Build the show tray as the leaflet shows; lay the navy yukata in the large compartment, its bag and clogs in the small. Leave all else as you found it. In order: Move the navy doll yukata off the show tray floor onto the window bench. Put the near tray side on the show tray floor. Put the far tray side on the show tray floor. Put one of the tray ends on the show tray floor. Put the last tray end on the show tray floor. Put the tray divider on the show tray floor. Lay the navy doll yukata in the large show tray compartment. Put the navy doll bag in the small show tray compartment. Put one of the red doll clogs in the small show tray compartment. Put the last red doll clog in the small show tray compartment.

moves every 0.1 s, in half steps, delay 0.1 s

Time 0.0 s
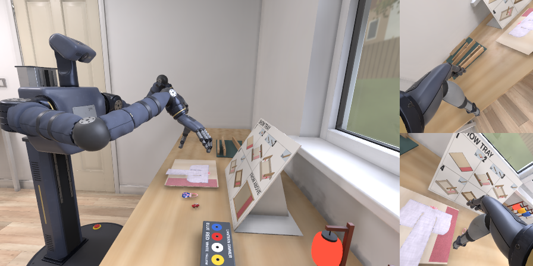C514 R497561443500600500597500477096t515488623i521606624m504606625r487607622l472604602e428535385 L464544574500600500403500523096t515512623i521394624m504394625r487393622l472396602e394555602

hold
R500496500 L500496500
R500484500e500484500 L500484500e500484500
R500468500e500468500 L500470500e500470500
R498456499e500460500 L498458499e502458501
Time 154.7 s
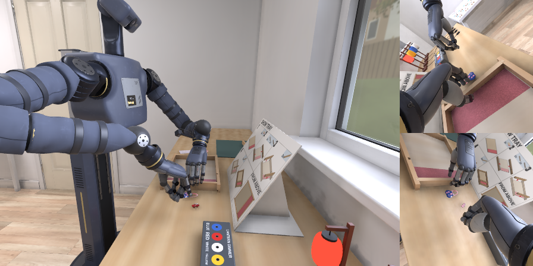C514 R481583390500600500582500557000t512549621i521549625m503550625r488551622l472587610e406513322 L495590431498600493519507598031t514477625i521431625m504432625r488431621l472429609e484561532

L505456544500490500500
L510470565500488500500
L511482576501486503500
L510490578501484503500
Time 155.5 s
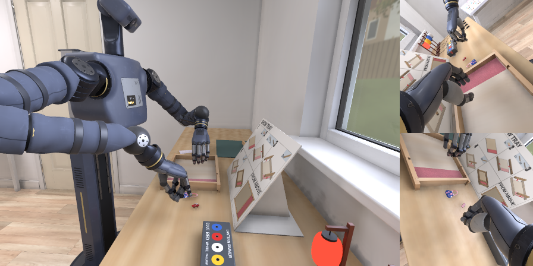C514 R481583390500600500582500557000t512549621i521549625m503550625r488551622l472587610e406513322 L499579459499600493500507600028t515475625i521431625m504432625r488431621l472429609e479552557

L513492577502484501500
L514494578500484500500
L514494578500484500500
L515494576502484501500
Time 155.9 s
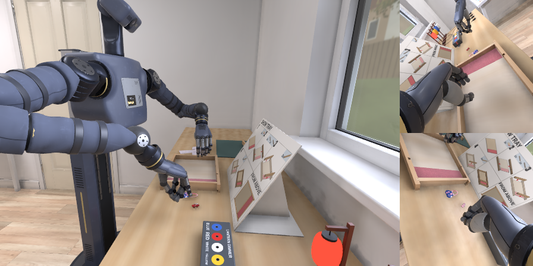C514 R481584390500600500582500557000t512549621i521549625m503550625r488551622l472587610e406513322 L502577476500600493488507599028t515475625i521431625m504432625r488431621l472429609e470541573

L516494572502484501500
L522494570500482500500
L525496566500478500500
L529498561502476501500
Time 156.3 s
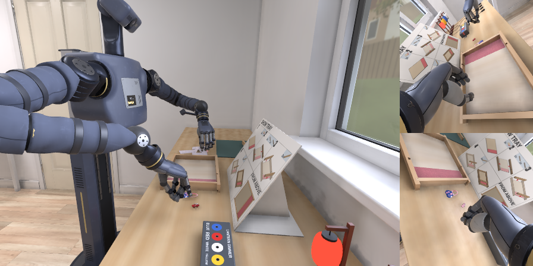C514 R481583390500600500582500557000t512549621i521549625m503550625r488551622l472587610e406513322 L506576492501600494475506597028t515475625i521431625m504432625r488431621l472429609e463525586

L533500555502476501500
L535502549500476500500
L536502547500476500500
L538504548502474501500
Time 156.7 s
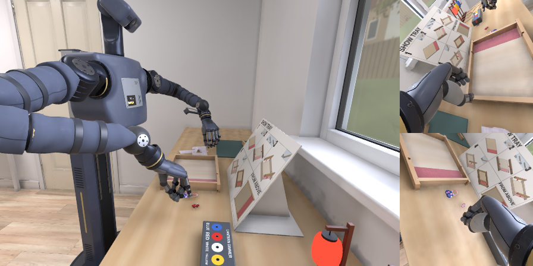C514 R481584390500600500582500557000t512549621i521549625m503550625r488551622l472587610e406513322 L513576503501600494457506590028t515475625i521431625m504432625r488431621l472429609e459510591

L538504548502474501500
L538502548501476498500
L538502548501476498500
L538500548502474501500
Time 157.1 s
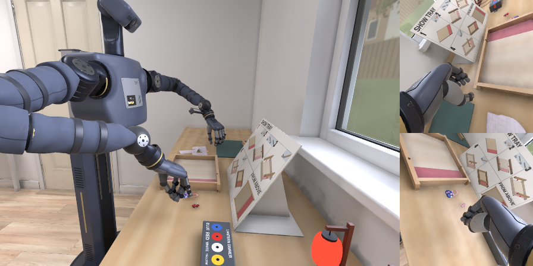C514 R481583390500600500582500557000t512549621i521549625m503550625r488551622l472587610e406513322 L522577514502600495441506580028t515475625i521431625m504432625r488431621l472429609e458502592

L540500548502474501500
L541500547500474500500
L539502546500474500500
L539502546503476499500
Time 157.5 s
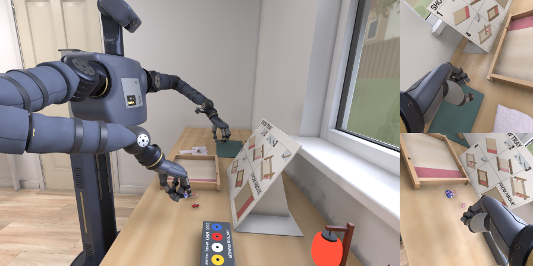C514 R481583390500600500582500557000t512549621i521549625m503550625r488551622l472587610e406513322 L530577524502600496426505567028t515475625i521431625m504432625r488431621l472429609e458498592

L539500546503476499500
L539498546500474500500
L539498546500474500500
L539500544502476501500
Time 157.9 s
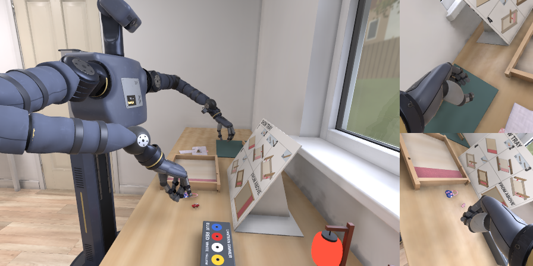C514 R481583390500600500582500557000t512549621i521549625m503550625r488551622l472587610e406513322 L539577535503600497414504552028t515475625i521431625m504432625r488431621l472429609e458497592

L541500545502476501500
L542502547501474498500
L545504546501476498500
L550508544502478501500
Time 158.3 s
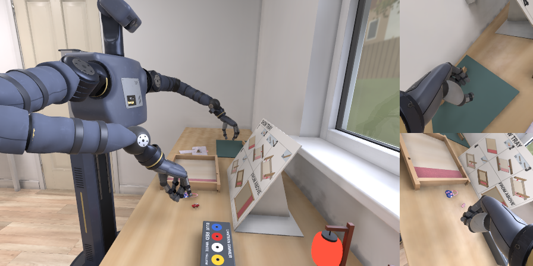C514 R481583390500600500582500557000t512549621i521549625m503550625r488551622l472587610e406513322 L548577545504600498406504535028t515475625i521431625m504432625r488431621l472429609e458502592

L558510540502480501500
L562512540501482498500
L567514539501484498500
L569516538503486499500
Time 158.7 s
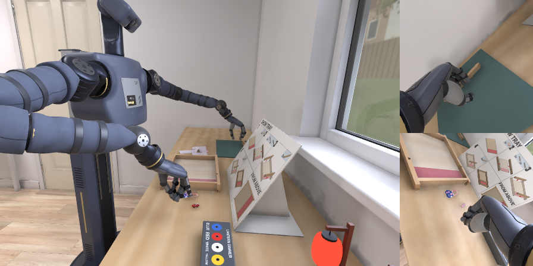C514 R481583390500600500582500557000t512549621i521549625m503550625r488551622l472587610e406513322 L561580554504600499402504521028t515475625i521431625m504432625r488431621l472429609e461516589

L572518537503486499500
L567522533502488501500
L555526524502492501500
L535526515501494498500
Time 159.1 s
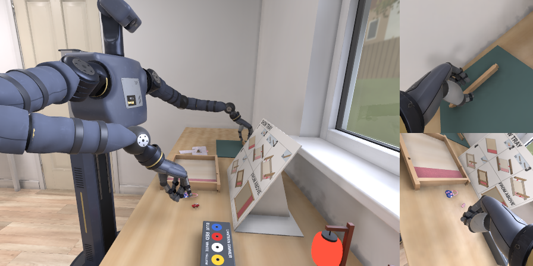C514 R481583390500600500582500557000t512549621i521549625m503550625r488551622l472587610e406513322 L576584561503600499401503511028t515475625i521431625m504432625r488431621l472429609e471529580

L514526507
L501518504
L497508501
L500502500
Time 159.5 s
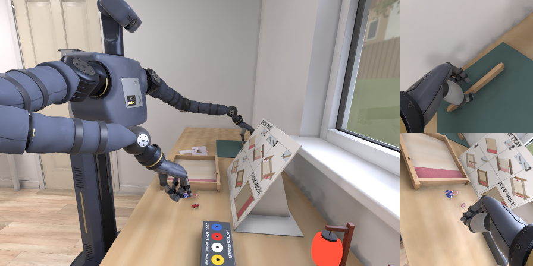C514 R481583390500600500582500557000t512549621i521549625m503550625r488551622l472587610e406513322 L579589563504600499400504509028t515475625i521431625m504432625r488431621l472429609e475533576

hold
hold
hold
L500508500
L502516501
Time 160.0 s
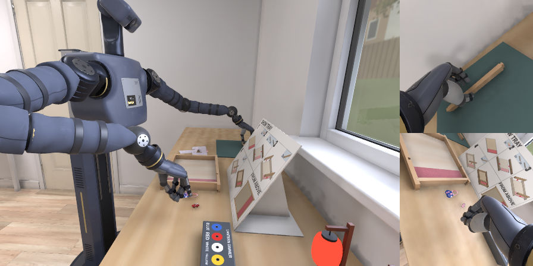C514 R481583390500600500582500557000t512549621i521549625m503550625r488551622l472587610e406513322 L579589563504600500401504509028t515475625i521431625m504432625r488431621l472429609e475533576

L501520498
L501518498
L501520498
L501520498
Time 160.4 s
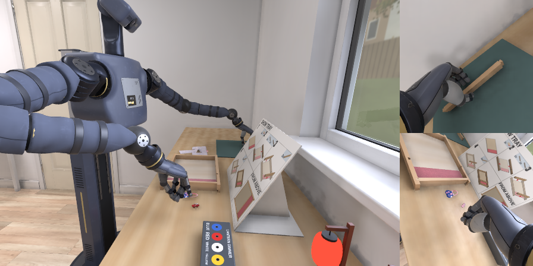C514 R481583390500600500582500557000t512549621i521549625m503550625r488551622l472587610e406513322 L579593562504600500401504509028t515475625i521431625m504432625r488431621l472429609e475535575

L499512497
hold
hold
hold
L500500500
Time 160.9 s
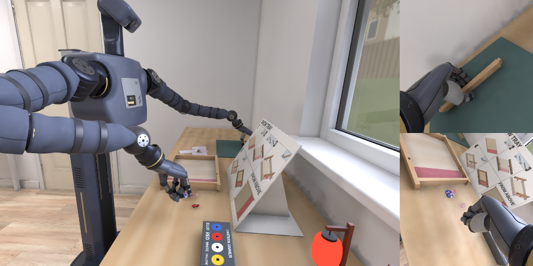C514 R481583390500600500582500557000t512549621i521549625m503550625r488551622l472587610e406513322 L579596562504600500401504509028t515475625i521431625m504432625r488431621l472429609e475536574

hold
Lt500495500i500504500m500504500r500504500l500504500
Lt500494500i500505500m500505500l500505500
Lt500494500i500505500m500505500r500504500l500505500
Lt500495500i500505500m500505500r500504500l500506500
Lt500495500i500505500m500505500r500504500l500506500
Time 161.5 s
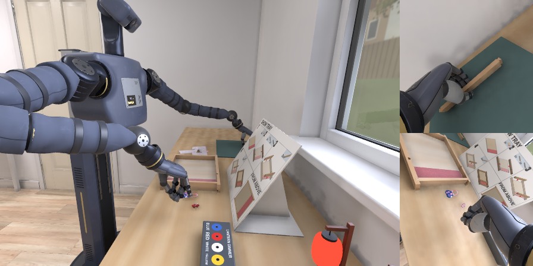C514 R481583390500600500582500557000t512549621i521549625m503550625r488551622l472587610e406513322 L579596562504600500401504509018t515470625i521436625m504436625r488435621l472434610e475536574

Lt500495500i500505500m500505500r500504500l500506500
Lt500494500i500506500m500505500r500504500l500506500
Lt500499500i500501500m500505500r500504500l500506500
Lt500497499i500503499m500501500r500506500l500505500
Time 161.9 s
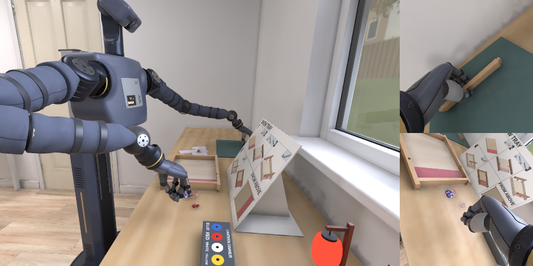C514 R481583390500600500582500557000t512549621i521549625m503550625r488551622l472587610e406513322 L579596562504600500401504509009t515466625i521440626m504442626r488440621l472441610e475536574

Lt501483494i499509497m500503498r500507500
Lt503470487i499516494m501506496
Lt505462481i499521491m501510495r500505498
Lr501506497
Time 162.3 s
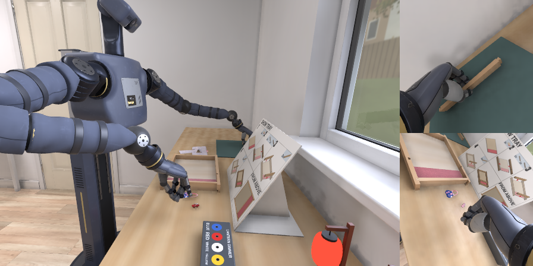C514 R481584390500600500582500557000t512549621i521549625m503550625r488551622l472587610e406513322 L579596562504600500401504509007t515464625i521441626m504443625r488446622l472446610e475536574

hold
Lt502464481
hold
hold
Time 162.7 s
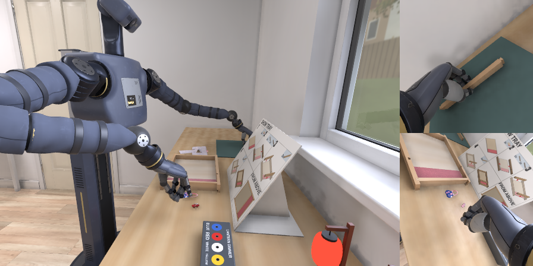C514 R481583390500600500582500557000t512549621i521549625m503550625r488551622l472587610e406513322 L579596562504600500401504509006t517464625i526442626m504444625r488446622l472446610e475536574

L500490500
L498478499
L496462501i494521490
L490454498502502501500
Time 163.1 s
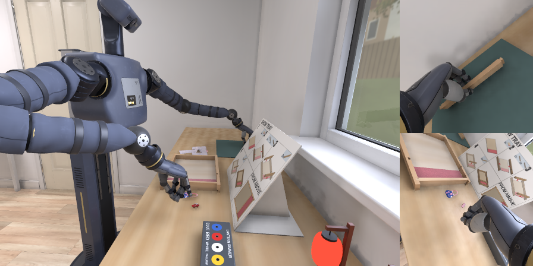C514 R481584390500600500582500557000t512549621i521549625m503550625r488551622l472587610e406513322 L579593562504600500400504509006t517463625i526442626m504444625r488446622l472446610e475535575

L476454491500508500500
L461462486500514500500t501467483r500502499
L453474483500516500500
L449484482499518502500
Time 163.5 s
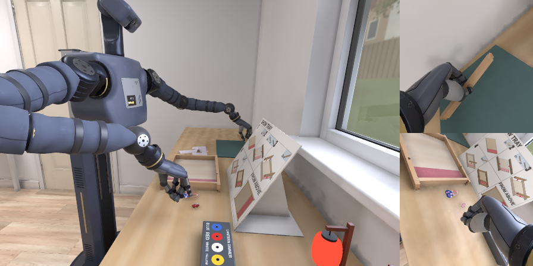C514 R481584390500600500582500557000t512549621i521549625m503550625r488551622l472587610e406513322 L573583560504600500401504516002t518460623i516441625m504445625r488449620l472446610e470529580

L447490481499520502500t499469484i504523490m501509495
L446490478500520500500
L449488477500520500500
L449490477497520501500t497469484
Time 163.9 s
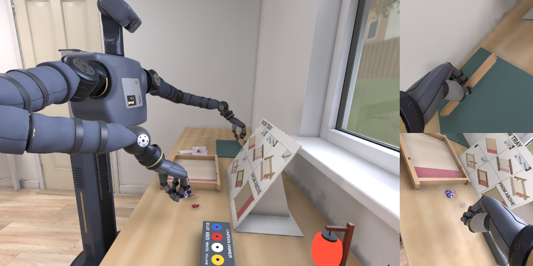C514 R481584390500600500582500557000t512549621i521549625m503550625r488551622l472587610e406513322 L561581555504600500405504531003t518461624i519441626m505444625r488448621l472446610e463520587

L451492476497520501500
L455492473499520502500
L457494472499522502500
L460494470500522500500
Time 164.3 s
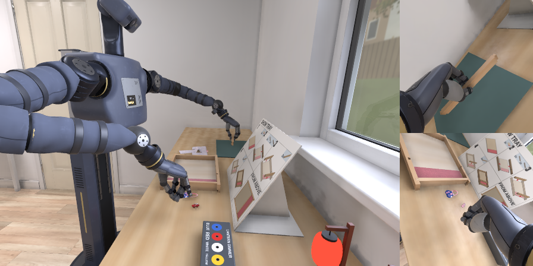C514 R481583390500600500582500557000t512549621i521549625m503550625r488551622l472587610e406513322 L551579550503600499411504545003t518461624i519441626m505444625r488447621l472446610e459508591

L463496467500522500500
L466498464499524502500t496469484r501504498
L468500465499524502500
L467498467500522500500
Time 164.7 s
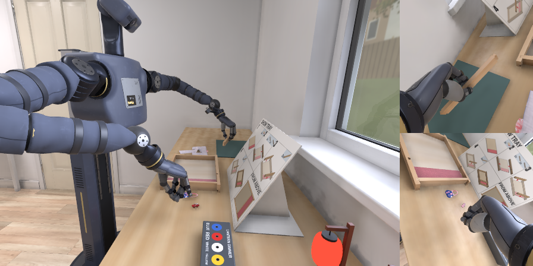C514 R481583390500600500582500557000t512549621i521549625m503550625r488551622l472587610e406513322 L543578542503600498420503560003t518461624i519441626m505444625r488447621l472446610e458500592

L467498467500522500500
L467498469500524500500t495469484r500503498
L467498469498524499500
L467498467497522501500
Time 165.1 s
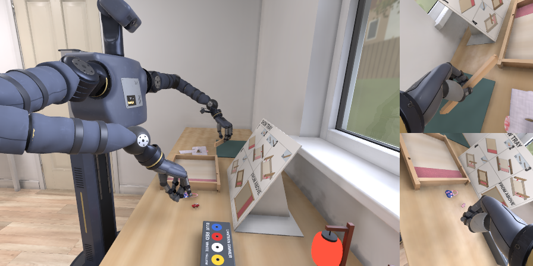C514 R481583390500600500582500557000t512549621i521549625m503550625r488551622l472587610e406513322 L536578536503600498430503571003t517461624i519441626m505444625r488447621l472446610e458496592

L467498467499522502500
L465500466500524500500
L468500465500524500500
L468500465500522500500
